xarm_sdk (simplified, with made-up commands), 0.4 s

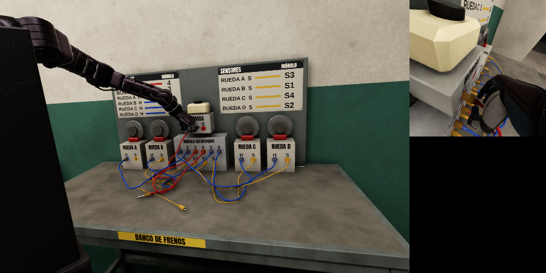R 135 -700 206, 33 -25 -91, -84 -52 -16, 9, tips 14 24 90, 15 55 91, 5 36 62, -8 34 55, -18 33 49. Base. Camera -701 -34 423, 72 -66 -22, -68 -73 -7
arm.set_servo_cartesian([134.8, -700.3, 206.1, -169.9, -22.6, -62.2])
arm.set_gripper_position(93)
arm.move_thumb(14.4, 24.4, 90.2)
arm.move_index(14.6, 55.2, 91.2)
arm.move_middle(5.2, 36.4, 61.6)
arm.move_ring(-8.1, 33.8, 54.8)
arm.move_little(-18.0, 33.1, 48.9)
base.move(0.0, 0.0, 0.0)

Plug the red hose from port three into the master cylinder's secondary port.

arm.set_servo_cartesian([127.2, -693.4, 219.0, -169.8, -22.8, -61.8])
arm.set_gripper_position(80)
arm.move_thumb(14.4, 24.8, 90.4)
arm.move_index(14.5, 54.2, 91.3)
arm.move_middle(5.2, 36.6, 62.6)
arm.move_ring(-8.2, 34.3, 54.6)
arm.move_little(-17.7, 33.4, 49.0)
base.move(0.0, -0.1, 0.0)
